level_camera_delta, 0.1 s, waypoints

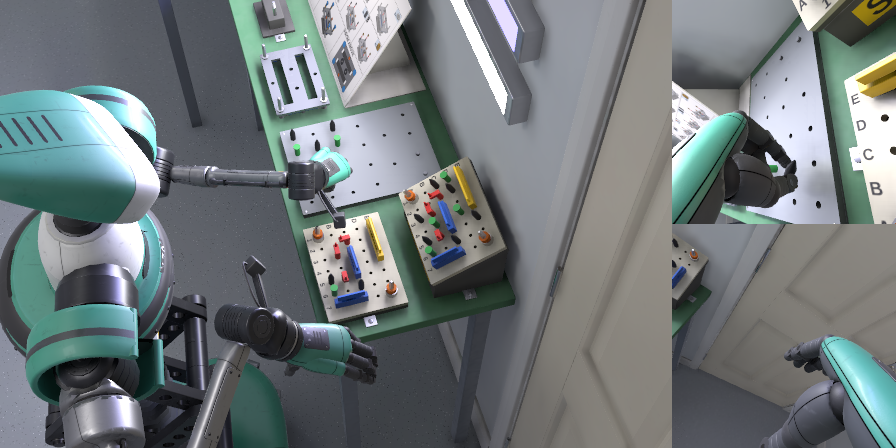R -70 1312 603, 0 100 0, 99 0 14, 96, tips 15 -12 123, 21 106 124, 4 106 125, -13 107 122, -28 104 102. L -92 1612 1144, -26 92 30, -75 0 -66, 0, tips 14 -39 125, 16 -62 126, 7 -43 69, -10 -41 61, -22 -40 55. Base. Camera 1652, -4 84 55, 100 4 0

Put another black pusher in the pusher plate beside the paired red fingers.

R500500500500500500500t500500500 L507496482475507478500t501495499i501505498m500500501r500501501l500500500 B500500500
